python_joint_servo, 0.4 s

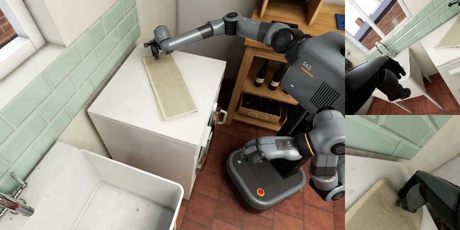R joints 20 79 -26 76 46 -83 96, 495 -705 28, -1 1 -100, -7 -100 0, 3, tips 17 31 124, 24 50 125, 6 50 124, -13 42 57. L joints 24 14 -9 144 28 -108 12, 479 120 203, 22 -13 -97, -84 48 -26, 38, tips 17 -19 124, 26 -74 125, 6 -74 125, -13 -40 67. Torso joints 599. Camera 832 294 825, -24 -55 -80, -91 42 -2
right.servo_j([0.342, 1.384, -0.453, 1.326, 0.797, -1.456, 1.667])
right.gripper.move(0.003)
right.move_thumb(0.017, 0.031, 0.124)
right.move_index(0.024, 0.050, 0.125)
right.move_middle(0.006, 0.050, 0.124)
right.move_ring(-0.013, 0.042, 0.057)
left.servo_j([0.420, 0.249, -0.153, 2.513, 0.486, -1.877, 0.205])
left.gripper.move(0.038)
left.move_thumb(0.017, -0.019, 0.124)
left.move_index(0.026, -0.074, 0.125)
left.move_middle(0.006, -0.074, 0.125)
left.move_ring(-0.013, -0.040, 0.067)
torso.move(0.599)

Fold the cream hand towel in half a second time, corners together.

right.servo_j([0.336, 1.433, -0.419, 1.427, 0.792, -1.541, 1.701])
right.gripper.move(0.000)
right.move_thumb(0.020, 0.062, 0.111)
right.move_index(0.023, 0.034, 0.117)
right.move_middle(0.006, 0.036, 0.116)
right.move_ring(-0.013, 0.043, 0.056)
left.servo_j([0.420, 0.249, -0.154, 2.512, 0.486, -1.877, 0.206])
left.move_thumb(0.017, -0.020, 0.124)
left.move_index(0.026, -0.073, 0.125)
